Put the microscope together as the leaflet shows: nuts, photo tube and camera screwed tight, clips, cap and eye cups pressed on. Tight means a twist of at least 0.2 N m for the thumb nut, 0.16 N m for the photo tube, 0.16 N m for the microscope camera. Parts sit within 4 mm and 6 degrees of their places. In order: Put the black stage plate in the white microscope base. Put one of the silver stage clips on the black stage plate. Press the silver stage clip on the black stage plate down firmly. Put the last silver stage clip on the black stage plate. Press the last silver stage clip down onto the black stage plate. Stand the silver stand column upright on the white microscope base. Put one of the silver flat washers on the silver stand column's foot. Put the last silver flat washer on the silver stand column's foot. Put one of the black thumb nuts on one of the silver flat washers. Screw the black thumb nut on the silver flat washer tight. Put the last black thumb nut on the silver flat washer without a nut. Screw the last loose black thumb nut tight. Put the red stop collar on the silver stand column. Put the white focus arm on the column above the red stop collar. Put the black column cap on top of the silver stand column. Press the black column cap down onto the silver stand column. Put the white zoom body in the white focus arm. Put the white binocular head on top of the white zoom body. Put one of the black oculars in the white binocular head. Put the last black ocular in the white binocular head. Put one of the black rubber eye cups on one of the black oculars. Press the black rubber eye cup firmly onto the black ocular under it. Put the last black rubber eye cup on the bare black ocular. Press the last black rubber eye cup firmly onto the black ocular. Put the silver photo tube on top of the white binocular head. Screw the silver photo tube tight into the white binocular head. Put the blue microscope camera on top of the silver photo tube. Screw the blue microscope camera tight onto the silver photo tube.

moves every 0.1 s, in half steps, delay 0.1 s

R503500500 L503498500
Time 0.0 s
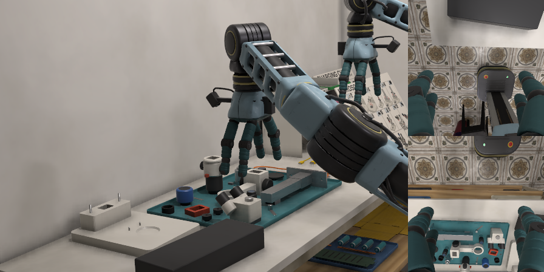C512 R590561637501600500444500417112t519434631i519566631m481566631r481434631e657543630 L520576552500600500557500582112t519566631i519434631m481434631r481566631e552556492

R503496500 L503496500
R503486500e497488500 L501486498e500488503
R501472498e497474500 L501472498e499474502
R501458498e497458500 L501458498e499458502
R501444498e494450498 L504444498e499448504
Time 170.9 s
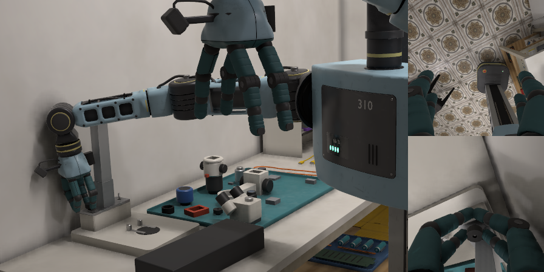C512 R422621638512599506449501586000t518491628i519503626m481515630r481481631e491557634 L510535443500600500454500589112t519566631i519434631m481434631r481566631e578514442

R504494482503442501500t500486503i500520505m500507501r500496500
R510494479501404502500t500487503i500519504m500508501r500495500
R519496484500376500500i500512502m500507500r500494500
R526498489500364500500m500504500r500497500
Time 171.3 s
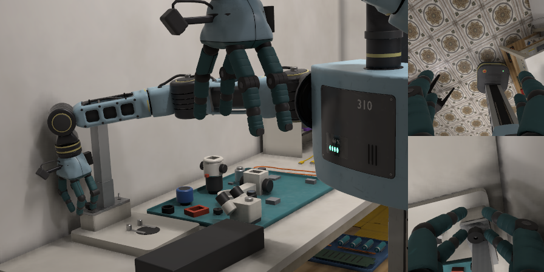C512 R421620636509599510428499570024t518479631i519519630m481521631r481479631e493557636 L509535443500600500454500589112t519566631i519434631m481434631r481566631e578514442

R529498495500362500500m500501500
R527498496499368498500
R519498497499406498500
R511498499
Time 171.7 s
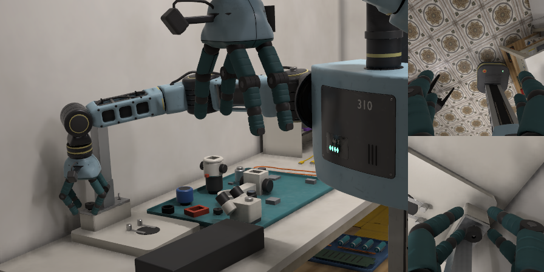C512 R425620634498599514400499499032t518476631i519524631m481525631r481475631e500556645 L510535443500600500454500589112t519566631i519434631m481434631r481566631e578514442

R504498500500482500500
hold
hold
Rr500501500
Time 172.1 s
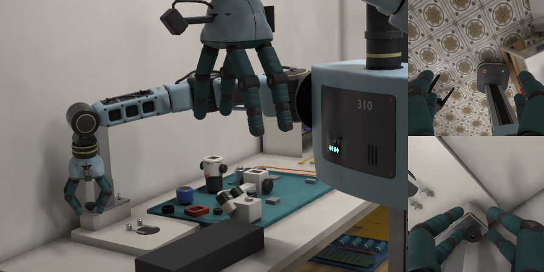C512 R426620634496599513403499476032t518476631i519524631m481524631r481475631e502556647 L509535443500600500454500589112t519566631i519434631m481434631r481566631e578514442

R504498500499502498500t500506500i500490500m500490500r500499500
R505498502501506497500
R506498504501510497500t500506500i500495500m500495500
R504498503501516497500t500506500i500496500m500496500
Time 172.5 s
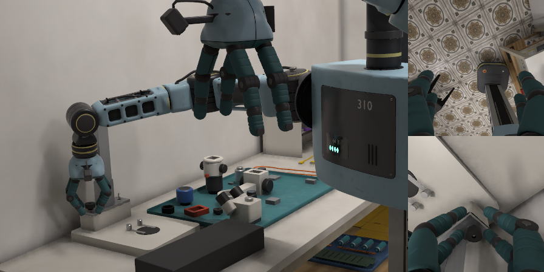C512 R426620635497599513402500478019t518481631i519516631m481517631r481475631e502556647 L509535443500600500454500589112t519566631i519434631m481434631r481566631e578514442

R499498503500540500500t500504498i500495498m500494498r500506499
R490498503500576500500t500511495i500483492m500481492r500519494
R484498504500608500500t500517491i500472484m500469483r500531487e461502459
R482498504500628500500t500517491i500474484m500466480r500531485e458498452
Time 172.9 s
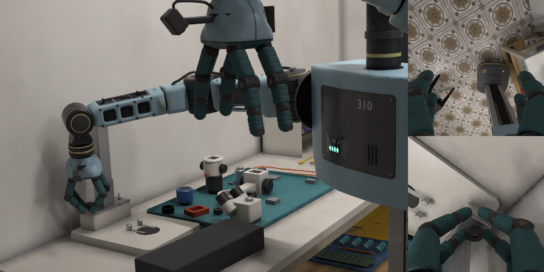C512 R425621635501599513400501505000t518490628i519506627m481516631r481480630e500557645 L509535443500600500454500589112t519566631i519434631m481434631r481566631e578514442

R482496509501634502500t500511495i500483490m500468482r500528487e461504450
R486496512501636502500t500510495i500485491m500470483r500526487e465508453
R490498512501614502500t500509495i500486492m500471484r500525488e471504461
R496498506501572502500t500508496i500487493m500472485r500524489e483504475
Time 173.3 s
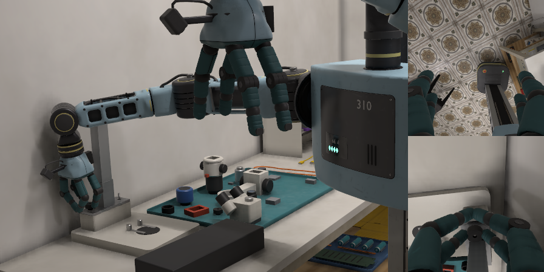C512 R422621637510599508431501572000t518492627i519503625m481515631r481481630e494557638 L509535443500600500454500589112t519566631i519434631m481434631r481566631e578514442

Ri500488493m500473486r500523490
hold
Ri500488493
Rt500507497m500474487r500522491
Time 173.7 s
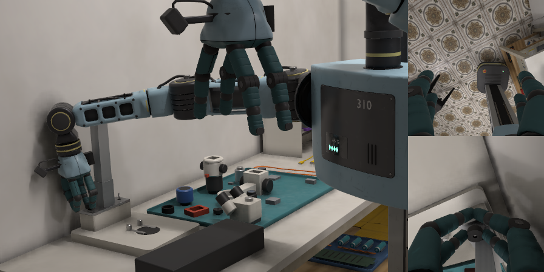C512 R421621638511599506448500586000t518492627i519503626m481516631r481481630e492557635 L509535443500600500454500589112t519566631i519434631m481434631r481566631e578514442

Ri500489494
R503498496502496499500t500502499i500496498m500481491r500516494
R504498494502484499500t500492502i500510503m500496498r500504499
R508498489502446499500t500485503i500520505m500507500r500496501
R513498487500406500500t500486503i500520505m500508500r500495501
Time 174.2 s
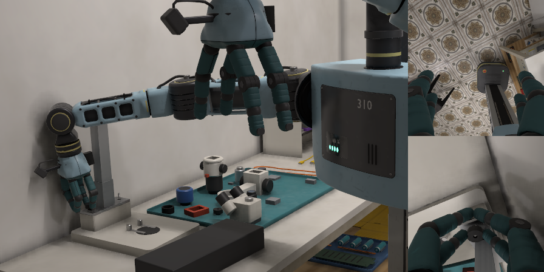C512 R421621637511599508444500583003t518488628i519506627m481517631r481481630e492558635 L509535443500600500454500589112t519566631i519434631m481434631r481566631e578514442

R521498487500378500500t500491502m500508500r500494502
R524498490500366500500m500504500r500497501
R526496494500362500500
R525496496500370500500
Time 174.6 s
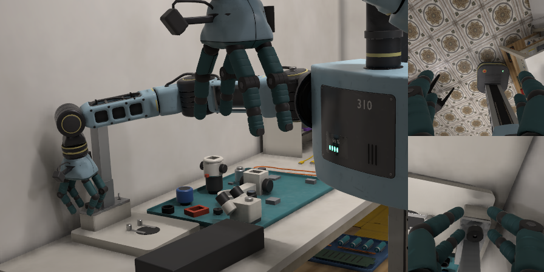C512 R424621635504599514404499529031t518476631i519523631m481525631r481476631e496557641 L509535443500600500454500589112t519566631i519434631m481434631r481566631e578514442

R519496497500406500500m500499500
R513498500
R506498499499482498500
hold
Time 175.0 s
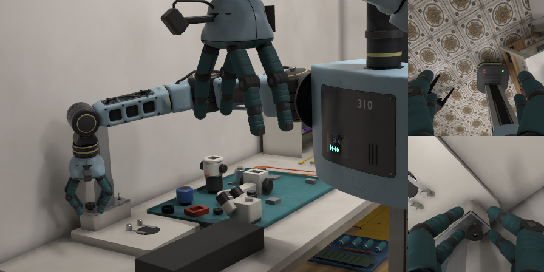C512 R426620635496599514402499478032t518476631i519524631m481524631r481476631e502556647 L510535443500600500454500589112t519566631i519434631m481434631r481566631e578514442

hold
hold
R502498499500502500500t500510500i500495500m500490500r500505500
R502498499500504500500
R502498499500510500500t500505500i500495500m500495500r500505500
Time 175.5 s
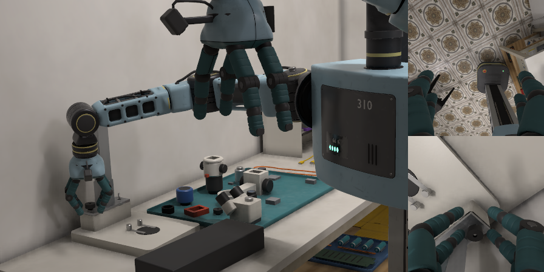C512 R426620635497599513402500478029t518478631i519523631m481522631r481476631e502556647 L509535443500600500454500589112t519566631i519434631m481434631r481566631e578514442

R499498498500524500500t500503500i500495500m500501500r500501500
R493498499500558500500i500495500m500501500e476498479
R486498503500594500500t500502499i500497499m500495499r500505499
R482498505500620500500t500508497i500489496m500485495r500515495
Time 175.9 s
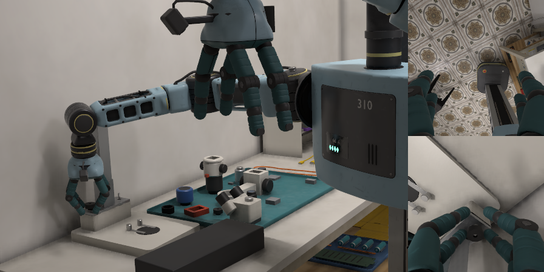C512 R426621635499599514400500491016t518485631i519517631m481519631r481479631e501556646 L509535443500600500454500589112t519566631i519434631m481434631r481566631e578514442

R481498507501630502500t500513494i500481491m500477490r500523491
R483498511501632502500t500514494i500480490m500475488r500525489
R486498512501626502500t500507497i500489494m500478490r500523490
R491498509501592502500t500504499i500494497m500481492r500520492
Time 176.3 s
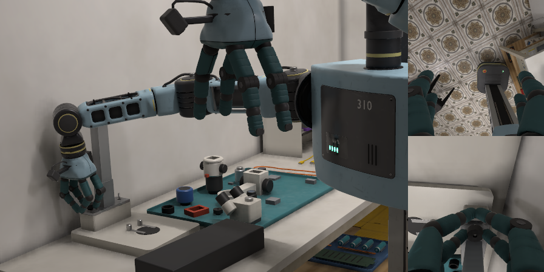C512 R423621637508599511419501559000t518494627i519505627m481516631r481481631e494557638 L509535443500600500454500589112t519566631i519434631m481434631r481566631e578514442

Rt500502499i500496498m500483493r500518493
Rt500501499i500498499m500485494r500516494
Rt500492503i500508504m500498500r500506500
Rr500507500
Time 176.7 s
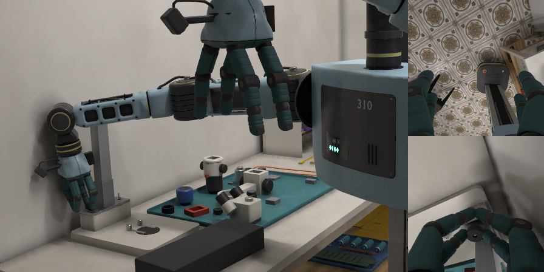C512 R422621638512599506449500586000t518493628i519506627m481516631r481481631e492558635 L509535443500600500454500589112t519566631i519434631m481434631r481566631e578514442

Rm500497500r500508500
R501500497500494500500t500488501i500514502m500506500r500497499
R502500495500488500500m500507499r500496498
R504500491501462502500m500507499r500495498
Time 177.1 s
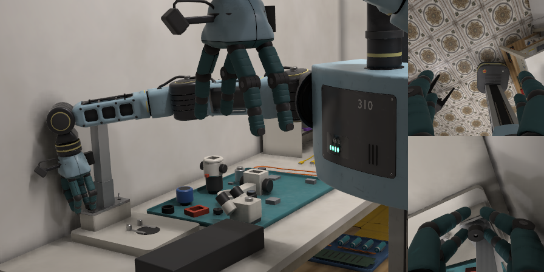C512 R421620638512599507449500586015t518484631i519515631m481519632r481481633e491558634 L510535443500600500454500589112t519566631i519434631m481434631r481566631e578514442

R512498487501422502500i500504500m500504499e516490528
R518496487501388502500m500501500r500498500e526486538
R524496486500370500500
R526496489499364498500
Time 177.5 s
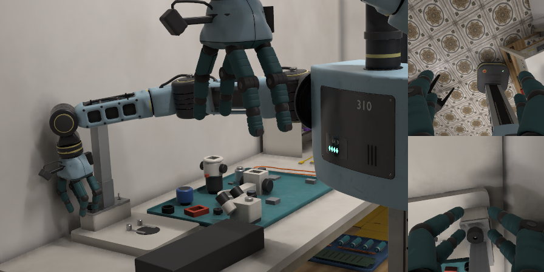C512 R422621636508599511422499562032t518476631i519524631m481525631r481477631e494557638 L509535443500600500454500589112t519566631i519434631m481434631r481566631e578514442

R528498493501362497500
R523498497499386498500
R515498499500428500500
hold
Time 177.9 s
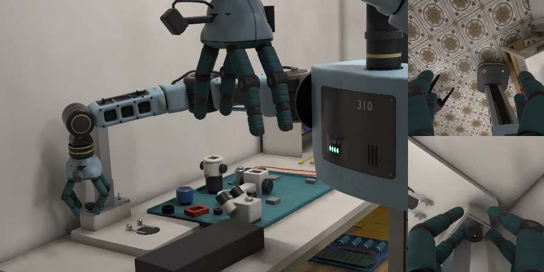C512 R426621635498599514400500490032t518476631i519524631m481525631r481476631e501556646 L509535443500600500454500589112t519566631i519434631m481434631r481566631e578514442

hold
hold
hold
R505500502499504498500t500505500i500495500m500494500r500506500
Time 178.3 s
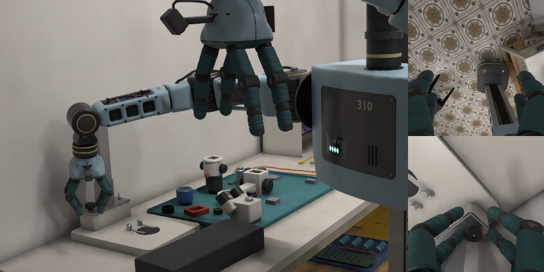C512 R426621634496599513403499476032t518476631i519524631m481525631r481476631e502556647 L509535443500600500454500589112t519566631i519434631m481434631r481566631e578514442

R505502502499508498500m500490500r500510500
R504502503499514498500t500505500i500495500m500495500r500505500
R500500500500524500500t500505500i500495500m500495500r500498500
R492500502500558500500t500505500i500495500m500499500
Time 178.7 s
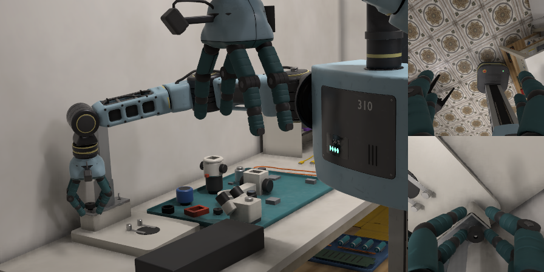C512 R426621635498599513402500480023t518481631i519520631m481519632r481480632e502556647 L510535443500600500454500589112t519566631i519434631m481434631r481566631e578514442

R485500501500594500500t500502499i500496498m500494498r500507498
R482500504500620500500t500508496i500485494m500482493r500520493
R483498506500630500500t500514492i500476487m500472486r500529487
R483498511501634502500t500516492i500476486m500470483r500531484e461502453
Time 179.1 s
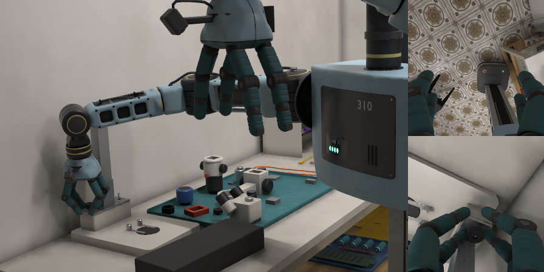C512 R424621635504599512403501524011t518486630i519513629m481517631r481481631e498557642 L509535443500600500454500589112t519566631i519434631m481434631r481566631e578514442

R486498512503628501500t500510496i500485492m500471485r500530485
R491496509503592501500t500508497i500488494r500529486
Rt500507497i500489494m500472486r500528486
Ri500489494m500473487r500527487
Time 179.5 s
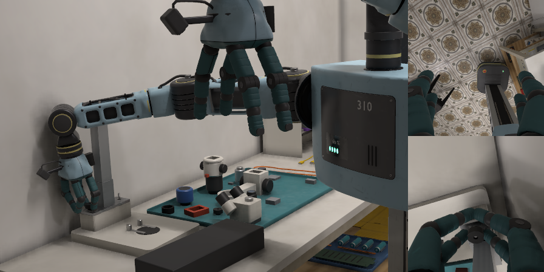C512 R422621637511599507443501582000t518493627i519503626m481516631r481483631e492557635 L509535443500600500454500589112t519566631i519434631m481434631r481566631e578514442

Rt500506497i500491495m500475488r500526488
Rt500505497r500525488
Rt500505498i500492496m500476489r500524489
R501496497500496500500t500503499i500494497m500478490r500522491
R500494496501490502500t500496502i500504502m500489496r500511496
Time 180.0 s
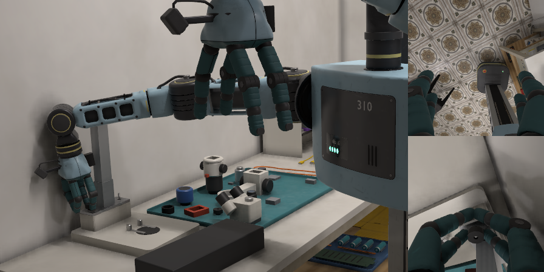C512 R422621638512599507449500586000t518492627i519504626m481517631r481483631e492558635 L509535443500600500454500589112t519566631i519434631m481434631r481566631e578514442

R503494492501464502500t500487503i500516504m500502499r500498499
R509494487501424502500t500485503i500520505m500507500r500494500
R514496484500390500500m500508500r500494500
R522498487500370500500r500495501
